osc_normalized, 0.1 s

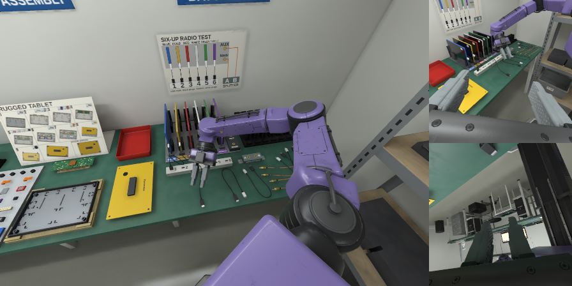R 397 -233 957, -45 67 -59, -85 -52 7, 27. L 383 217 1187, 13 -95 -29, -98 -8 -18, 94. Base. Head -42 47. Camera 109 -53 1535, 51 -46 -73, -67 -74 0

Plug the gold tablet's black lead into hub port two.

[0.010, -0.012, -0.094, -0.088, -0.117, 0.142, 0.43, 0.000, 0.000, 0.000, 0.000, 0.000, 0.000, -1.00, 0.000, 0.000, 0.000, 0.000, 0.000]
